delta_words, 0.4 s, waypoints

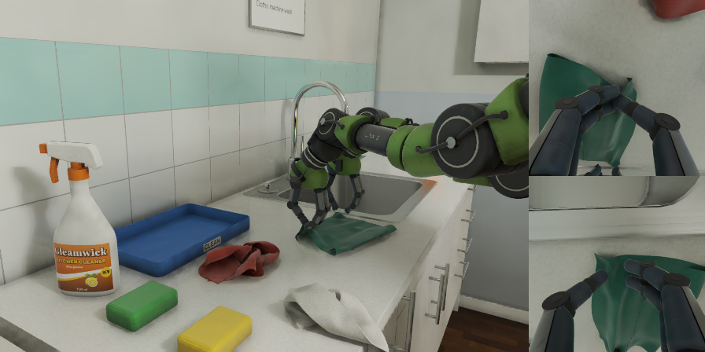R 211 342 1078, 2 100 -1, 88 -2 -48, 21, tips 0 -20 146, 12 18 146, -12 18 146. L 102 336 923, 1 100 1, -83 0 56, 0, tips 0 4 142, 12 -5 144, -12 -7 145. Base. Camera 381, 0 24 97, 100 -1 0

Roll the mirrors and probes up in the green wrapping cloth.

R right 7 down 18 near 10 tipaway 0 open 31t500485500i500516501m500516501 L right 0 tipaway 0 open 1t500485492i500512495m500515493 B500500500
